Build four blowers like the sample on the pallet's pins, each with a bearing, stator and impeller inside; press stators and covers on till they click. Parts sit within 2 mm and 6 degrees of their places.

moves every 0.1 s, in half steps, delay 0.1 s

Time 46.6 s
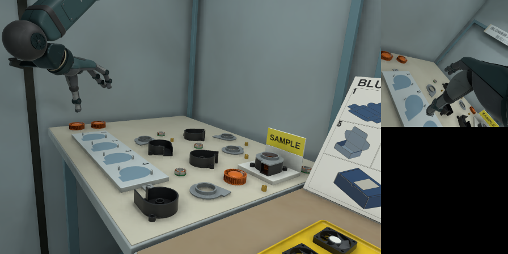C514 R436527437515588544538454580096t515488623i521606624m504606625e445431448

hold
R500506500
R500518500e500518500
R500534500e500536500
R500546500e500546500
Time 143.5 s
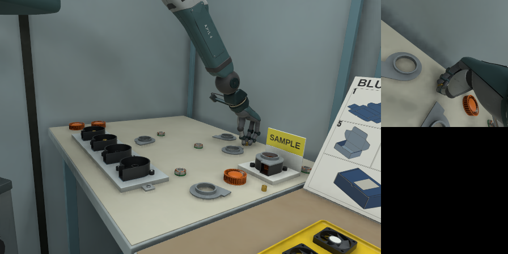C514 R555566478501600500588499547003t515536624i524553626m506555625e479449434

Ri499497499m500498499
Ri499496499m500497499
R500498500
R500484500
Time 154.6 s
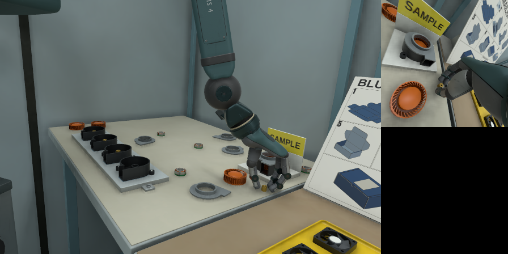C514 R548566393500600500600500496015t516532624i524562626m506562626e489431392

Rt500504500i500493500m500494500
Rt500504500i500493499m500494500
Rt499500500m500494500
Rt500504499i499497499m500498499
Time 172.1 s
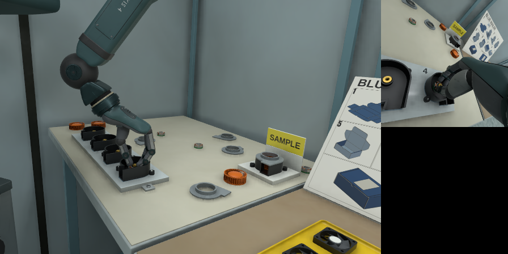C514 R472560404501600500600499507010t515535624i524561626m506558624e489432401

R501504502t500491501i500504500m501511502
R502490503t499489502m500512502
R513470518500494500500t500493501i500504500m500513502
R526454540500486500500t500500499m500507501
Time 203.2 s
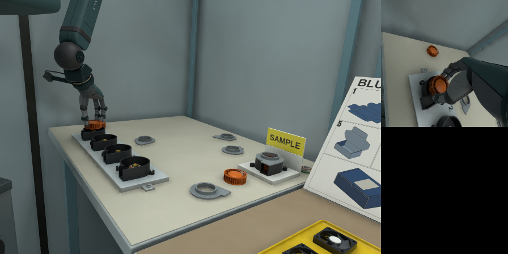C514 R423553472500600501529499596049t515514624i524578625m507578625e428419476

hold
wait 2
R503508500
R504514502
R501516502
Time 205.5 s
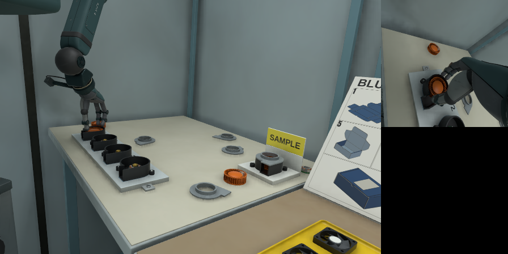C514 R424557472500600500529499596057t515511625i524583625m507583626e429422476

R499470508
R493470535500494500500
R484478563500488500500
R477490588498486501500
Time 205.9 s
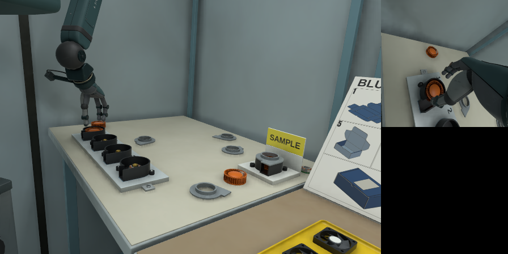C514 R423552476500600501528499596068t515505625i524588625m507588626e427416475

R475500602498486501500
R473504606500486500500
R471506604500488500500
R474514595500490500500
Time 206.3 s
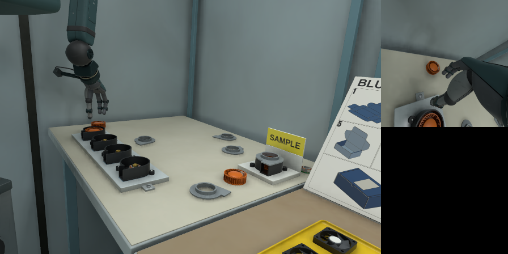C514 R418551496500600500517500598069t515505625i524589625m507588626e419411476

R480522578502492499500
R486522552
R489516530501498502500
R495508513
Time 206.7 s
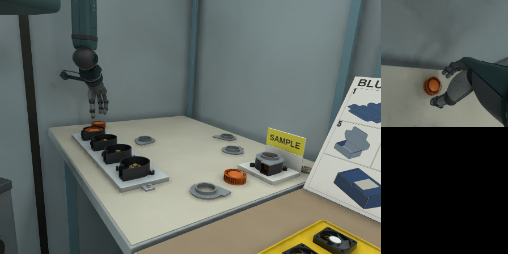C514 R414555514500600500511500599069t515505625i524589625m507588626e414415478

hold
R500500500
hold
hold
R502508499
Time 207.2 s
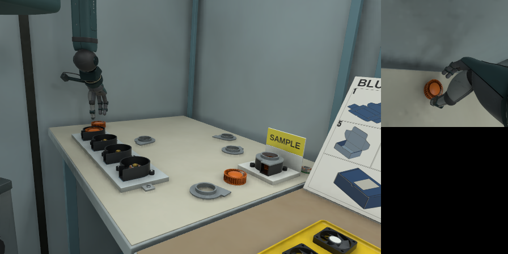C514 R413557515500600500511500599069t515505625i524589625m507588626e413416478

R502518499
R502528499
R502532499
R502526499
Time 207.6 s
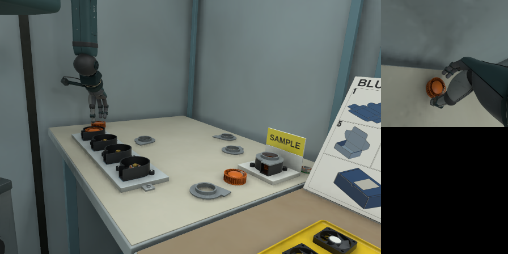C514 R414561515500600500511500599069t515505625i524589625m507588626e413420479

R500518500
hold
R500502500
hold
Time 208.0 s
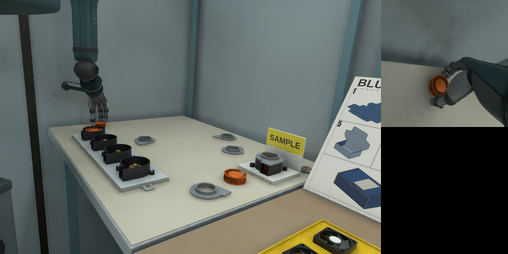C514 R414564515500600500511500599069t515505625i524589625m507588626e413424479

hold
Rt500504500i500495500m500495500
hold
Rt500504500i500495500m500495500
Rt500504500i500495500m500495500
Ri500495500m500495500
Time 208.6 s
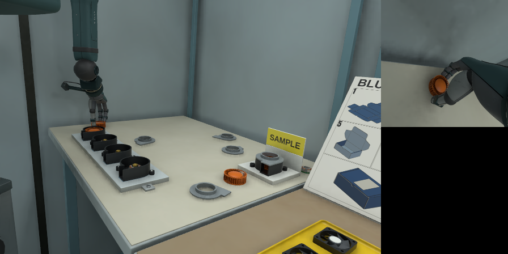C514 R414564515500600500511500599060t515509625i524583625m507583626e414424479

Rt500504500i500495500m500494500
Rt500504500i500495500m500494500
Rt500499500i500495500m500494500
Rt500500499i500499500m500499500
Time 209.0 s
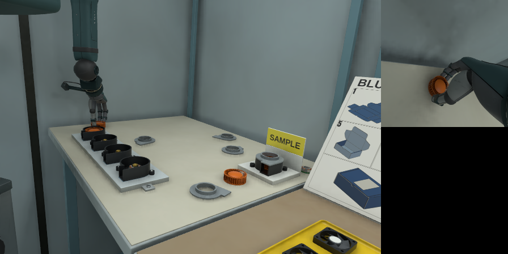C514 R414564515500600500511500599051t515511625i524577626m507577626e414424479

Rt500506500i500499500m500498499
Rt500511499i499498499m500498498
Rt501513499i499496499m500495498
Rt501511499
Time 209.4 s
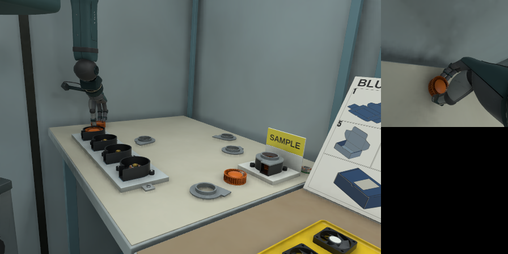C514 R414564515500600500511500599050t515512624i524577625m507577625e413424479

Rt501511499i500494500m500493499
Rt500511499
R500492500
R500478500
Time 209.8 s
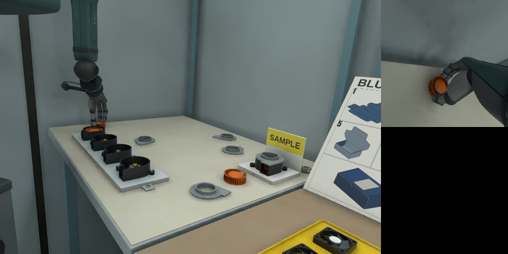C514 R414564515500600500511500599049t515512624i524576626m507576625e413424479

R503458490500500500500
R510440476500502500500
R521442453500506500500
R529462427500510500500
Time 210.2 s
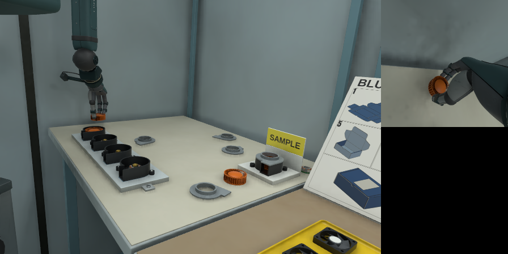C514 R415554512500600500513499599049t515512624i524576626m507576625e414415478

R536482410500512500500
R540494405500516500500
R540498402498518501500
R540500402498518501500
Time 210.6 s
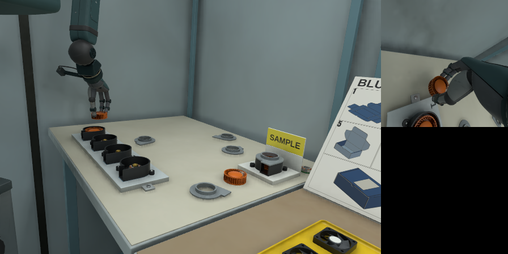C514 R423550492500600501523499597049t515512624i524576626m507576625e421410475

R540500402500520500500
R542498404500522500500
R542498404499524498500
R542500404499526498500
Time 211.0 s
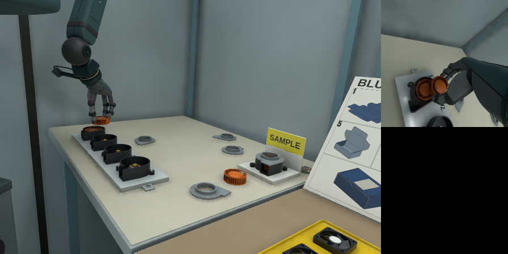C514 R431550471500600501538499592049t515512624i524576626m507576625e434414473

R538506409500528500500
R534514421500526500500
R526516440499522498500
R516514461499514498500
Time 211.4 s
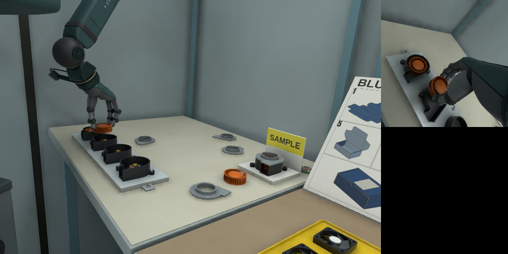C514 R438551453500600501556499583049t515512624i524576626m507576625e449423467

R509510479499508498500
hold
hold
hold
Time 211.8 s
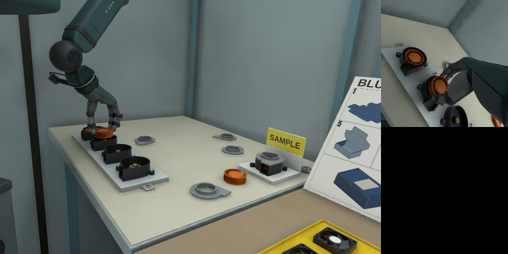C514 R440553449500600500560499580049t515512624i524576626m507576625e455427463

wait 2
R502508503t502511499i499495499m499494499
R505516504
R505516504
R501514502
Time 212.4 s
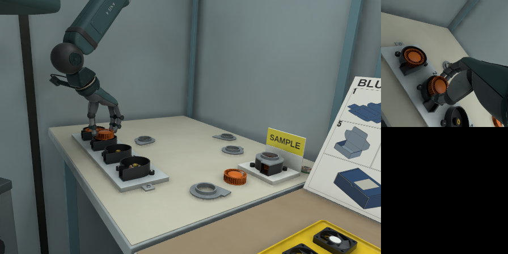C514 R440555450501600500560499580049t516512624i524576625m506576626e455429463

hold
Rt499511499
hold
hold
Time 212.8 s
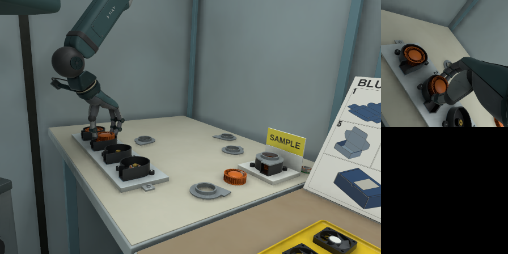C514 R441557450501600500560499580049t516512624i524576625m506576626e455430463

Rt500506500i500497500m500497500
Rt501500500i500501500m500499500
Rt501498500i500502500m500502500
Rt501496500i500504500m500504500
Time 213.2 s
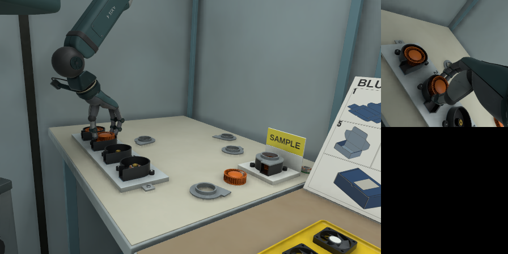C514 R440557450501600500560499580050t516511625i524577626m506576626e455430463

Ri500504500m500504500
Rt500498500m500503500
Rt500501500m500502500
hold
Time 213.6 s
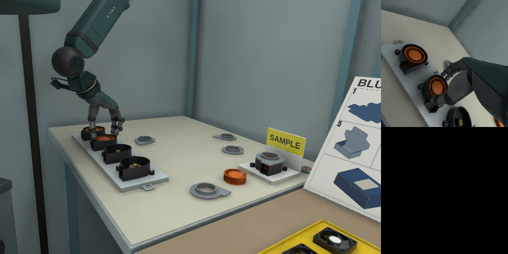C514 R440557450501600500560499580058t517508625i524581626m506580626e455430463

hold
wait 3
R502488496500502500500t498512500i500488500m500488500
R508476487500508500500
R526476464500520500500t499512500i500487500m500487500
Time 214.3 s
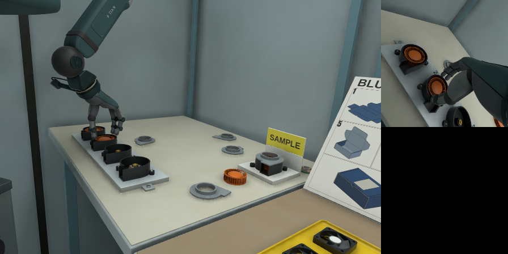C514 R441556450500600500560500580052t516512625i524578626m506578626e456429463

R542484438500532500500t500511500i500488500m500488500
R554492422500542500500t500510500i500494500m500494500
R559498414500548500500t500505499m500498499
R559500411500548500500t501509497i499493498m500493497
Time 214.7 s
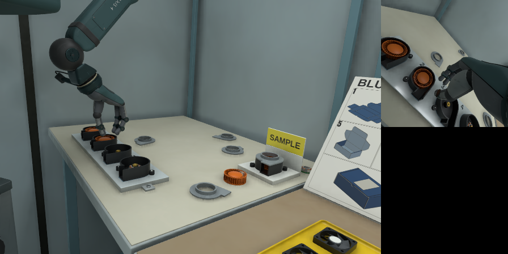C514 R449552438500600501576500564021t515527625i524563626m506563626e469428450

R559500411497548500500t500504500i500498500m500498500
R561500410499548498500i500499500
R559500411499546498500
R555504419500540500500t501510497i499494498m500494498
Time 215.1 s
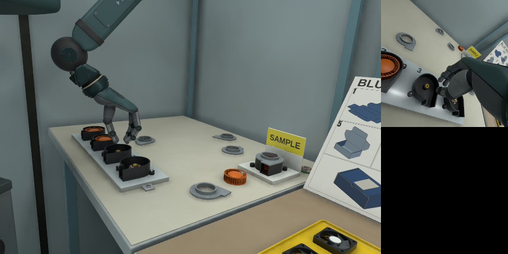C514 R461552420500600501594500533013t515533624i524560625m506560625e484428424

R546508430498532501500t500501500i500501500m501500500
R531506451497522500500m500501500
R518504470499512498500i500503501m500503501
R508504484
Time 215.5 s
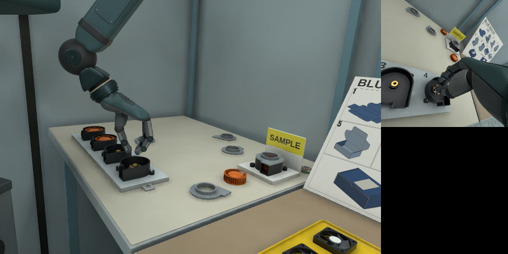C514 R471553405500600501600500509009t515535624i524560625m507559625e489425403

hold
R500500497500500500500
R500500500
hold
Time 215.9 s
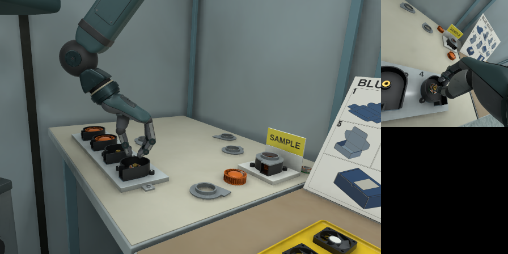C514 R472553403500600500600500507012t515534624i524560625m506560625e489425401

hold
R500514500
R500526503
R500530503
R498526501
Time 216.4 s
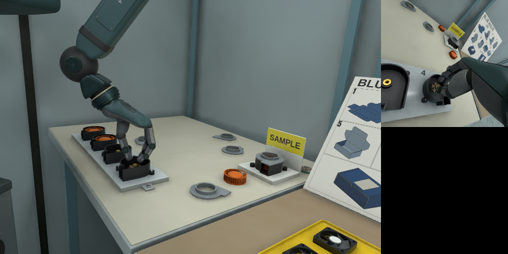C514 R472557404500600500600500507012t515534624i524560625m506560625e489428401

R500520500
R500514500
R500512500
Rm500502501
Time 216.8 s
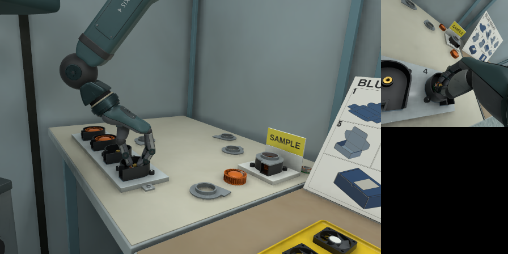C514 R472560404501600500600499507011t515534624i523559625m506559625e489432401

Ri501502501
Rm500503501
Rt500494500i501508501m500509501
R500494500t500493500i501509501m500510501
R506476505500498503500t500493500i501510501m500511501
R534462520500492503500t500498500i500503500
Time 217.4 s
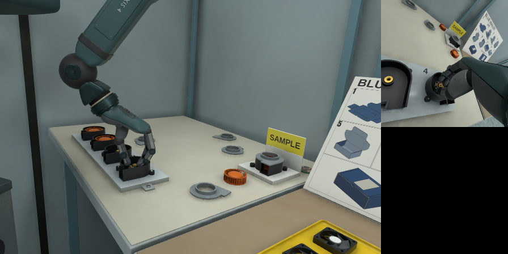C514 R472559404501600500600499507020t515529624i524564625m506563625e489432401

R557456538498488501500i499499500m500499500
R576470551500484500500t500501500i499497500m500496500
R588488560500484500500t500501500
R593498561500486500500i500499500
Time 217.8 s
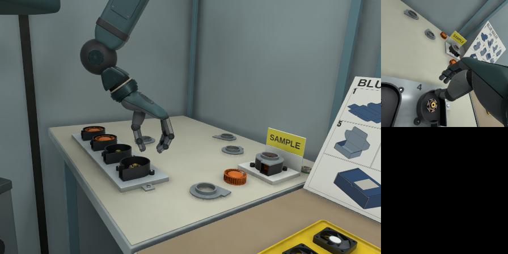C514 R483552411500600500599500515025t515527624i524566626m506567625e487417408

R593498561500488500500
R593498564500490500500
R591498565500490500500
R591498562500492500500
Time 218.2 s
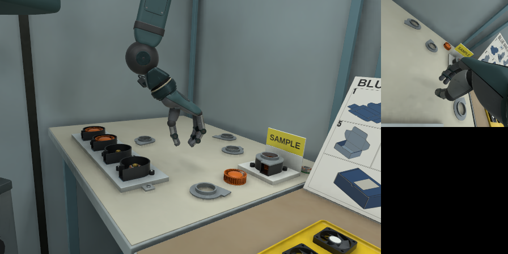C514 R503552424500600500597500525023t515528624i524565626m506565625e484411415

R593498561502492499500
R591498562502492499500
R591498562502494499500
R591500562502494499500
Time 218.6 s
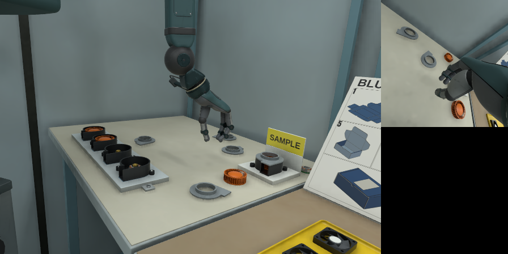C514 R524551438500600500595500531023t515528624i524565626m506565625e483412420

R590500561500494500500
R592500560500494500500
R594498558500496497500
R598498538500500497500
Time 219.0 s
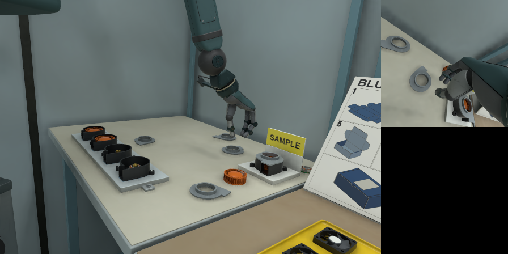C514 R544552451499600500594501535023t515528624i524565626m506565625e483419424

R600500512502504499500
R593510490502508499500
R578522478500508497500
R552524480500506497500
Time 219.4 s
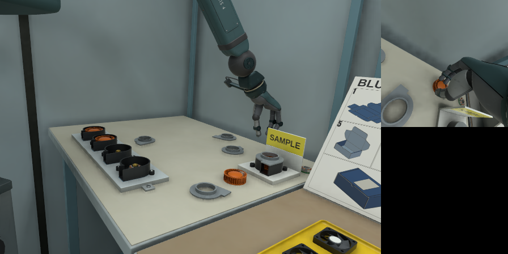C514 R565552455499600500594501533023t515528624i524565626m506565625e485433423

R528518485
R511510492
hold
R500502497
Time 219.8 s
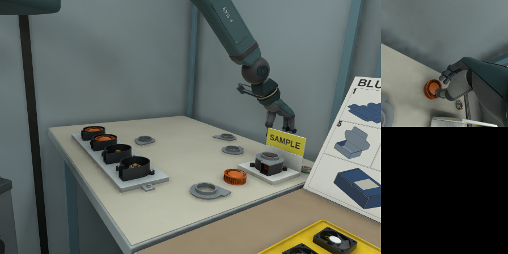C514 R573556453500600500595500530023t515528624i524565626m506565625e485444421

hold
hold
hold
Rt500488500i500512500m500512500
Rt500477500i500523500m500523500
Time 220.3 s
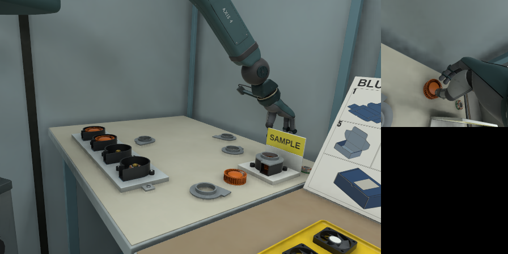C514 R573556452500600500595500530023t515528624i524565626m506565625e485444421

hold
hold
hold
hold
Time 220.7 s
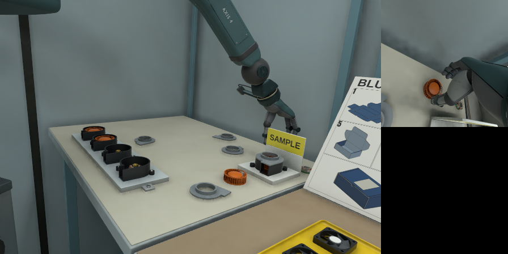C514 R573556452500600500595500530066t515506625i524587626m506587625e485444421

hold
hold
R500504500
R500512500
R500522500
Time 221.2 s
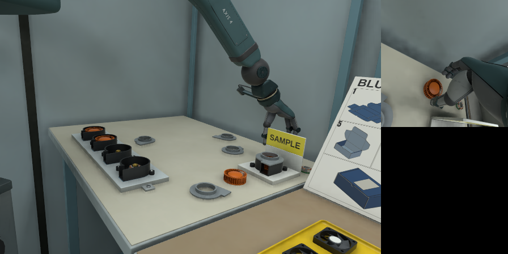C514 R573557452500600500595500530069t515505624i524588626m506588625e485444421

R500532500
R500532500
R500524500
R500512500
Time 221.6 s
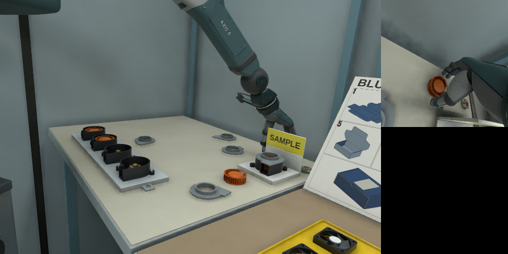C514 R573563452500600500595500530069t515505624i524588626m506588625e484452420

hold
hold
R500500500
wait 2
Rt500506500i500496500m500495500
hold
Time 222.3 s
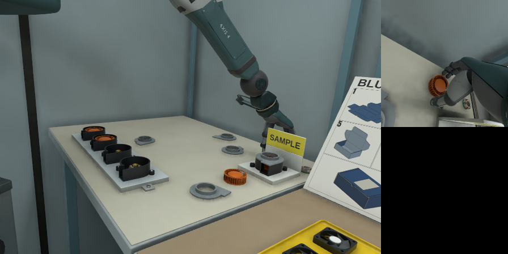C514 R573564452500600500595500530068t515505624i524588626m506588625e483454420

Rt500505500i500496500m500495500
Rt500505500i500496500m500495500
Ri500496500m500495500
Rt500504500i500495500m500495500
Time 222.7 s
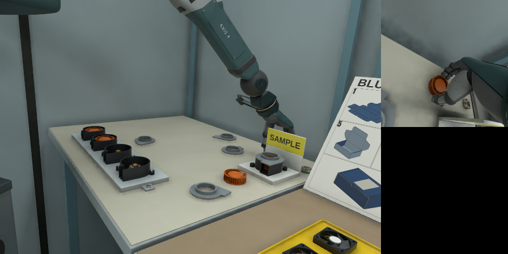C514 R573564452500600500595500530055t515512624i524582626m506581625e483454420

Rt500504500i500495500m500495500
Rt500499500i500495500m501500500
Rt500502500i500499500m500499500
Rt500507499i500499499m500497499
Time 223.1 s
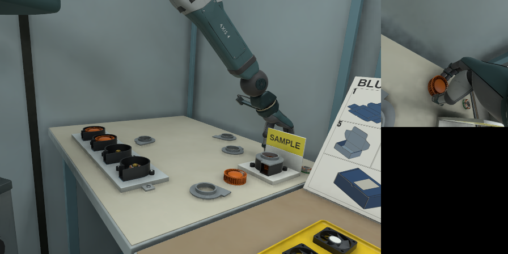C514 R573564452500600500595500530052t515512624i524578626m507579626e483454420

Rt501512499i500497500m500495499
Ri499496500
Rt501511499i499494500m500494499
hold
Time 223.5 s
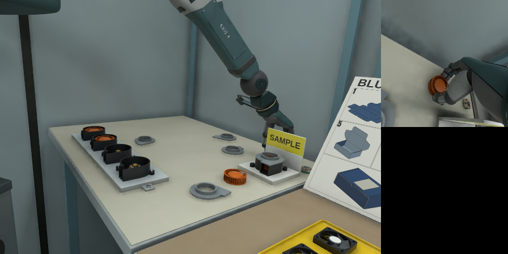C514 R573564452500600500595500530050t515514624i524579626m507578625e483454420

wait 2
R500484500
R498466501
R485446506
R465436513500496500500
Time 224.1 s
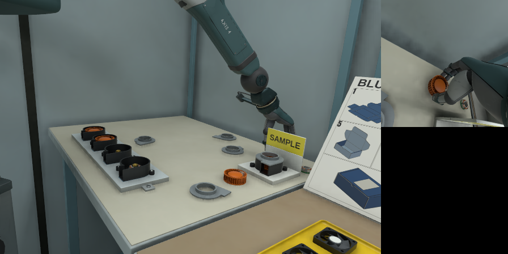C514 R573561452500600500595500530049t515514624i524579626m507578625e484449420

R439450522500492500500
R414476525498492501500
R405492504500494503500
R403496481
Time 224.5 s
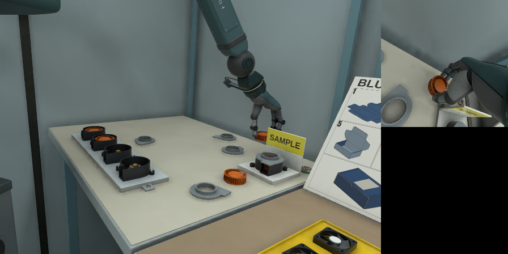C514 R560551456501600500594499534049t515514624i524579626m507578625e484428424

R405498460
R408500448501504502500
R412500443501506502500
R414500441498506501500
